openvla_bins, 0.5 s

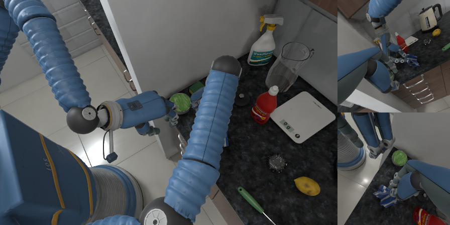R 172 49 852, 33 77 55, -38 -42 82, 0, tips 27 61 199, 42 82 200, 13 82 200, -18 69 90. L -24 48 798, 27 36 89, -80 61 0, 36, tips 27 -44 198, 42 -106 199, 11 -106 200, -18 -65 106. Camera 865, -10 -48 -87

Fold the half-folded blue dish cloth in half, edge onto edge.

142 126 82 135 155 179 0 128 128 128 128 128 128 128 128 128 128 128 128 128 128 128 128 128 128 60 128 128 128 128 128 128 128 128 128 128 128 128
